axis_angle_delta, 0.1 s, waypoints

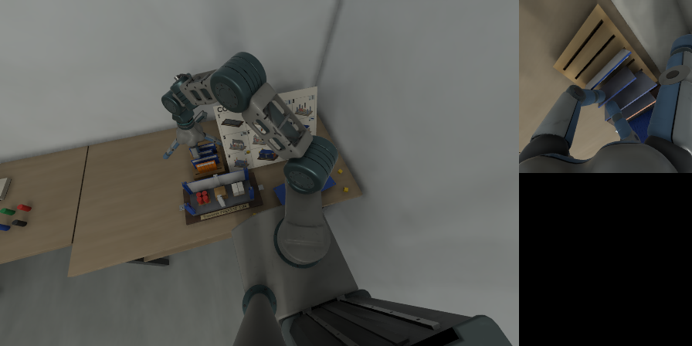R 528 264 92, -9 5 -99, -100 1 9, 9, tips 0 -14 157, 124 0 138, 0 14 158, -124 0 138. Base. Head -17 62. Camera 2 144 785, 45 -14 -88, -29 -96 0

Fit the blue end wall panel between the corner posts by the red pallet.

position: 0.0 0.0 0.0; rotation: -0.78 0.40 -0.47 0.4; gripper: 0.0; thumb: 0.0 0.3 0.1; index: 0.0 0.0 0.0; middle: 0.0 -0.5 0.0; ring: 0.0 0.0 0.0
base: 0.0 0.0 0.0
head: 0.2 0.0
